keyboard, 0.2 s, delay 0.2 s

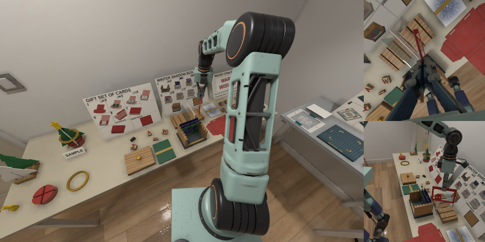R 117 486 614, 2 100 3, 100 -1 -7, 1. Base. Camera 737, 0 76 65, 100 0 0

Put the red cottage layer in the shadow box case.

> a11 f1 s33 i1 e13 x1
